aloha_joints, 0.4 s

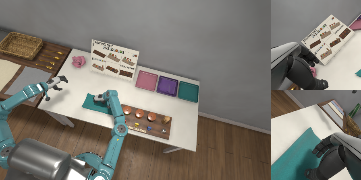R joints 84 8 -76 44 104 -68 -64, 598 -9 862, 0 1 -100, -4 100 1, 44, tips 15 18 124, 21 76 125, 4 76 125. L joints 74 60 -48 115 58 -62 37, 582 243 1052, 31 -17 -94, -91 24 -34, 50, tips 15 -14 125, 21 -79 126, 4 -79 125. Torso joints 255. Base. Camera 186 -311 2051, 46 4 -89, 26 -96 10
[1.284, 1.052, -0.842, 2.002, 1.008, -1.076, 0.642, 0.52, 0.015, -0.014, 0.125, 0.021, -0.079, 0.126, 0.004, -0.079, 0.125, 1.474, 0.131, -1.330, 0.770, 1.822, -1.188, -1.123, 0.45, 0.015, 0.018, 0.124, 0.021, 0.076, 0.125, 0.004, 0.076, 0.125, 0.255, 0.000, 0.000, 0.000]

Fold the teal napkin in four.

[1.284, 1.052, -0.842, 2.002, 1.008, -1.076, 0.642, 0.52, 0.015, -0.014, 0.125, 0.021, -0.079, 0.126, 0.004, -0.079, 0.125, 1.436, 0.106, -1.323, 0.713, 1.812, -1.169, -1.175, 0.46, 0.015, 0.018, 0.124, 0.021, 0.076, 0.125, 0.004, 0.076, 0.125, 0.255, 0.000, 0.000, 0.000]
